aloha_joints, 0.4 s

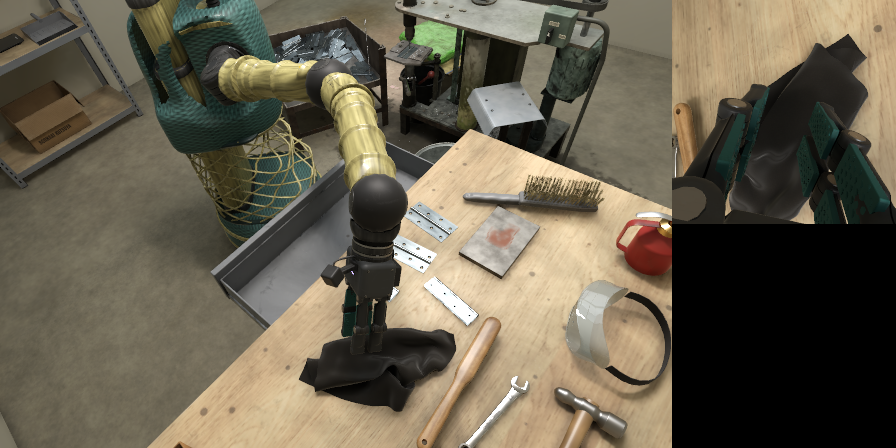R joints 114 38 -102 44 -121 71 81, 440 -1177 1006, -21 -50 -84, -31 85 -43, 36. Torso joints 408. Camera 469 -1481 1673, -7 63 -77, 99 -4 -13
[1.989, 0.669, -1.779, 0.769, -2.110, 1.232, 1.405, 0.33, 0.408]

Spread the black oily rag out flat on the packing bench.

[1.955, 0.644, -1.788, 0.861, -2.162, 1.177, 1.098, 0.33, 0.408]
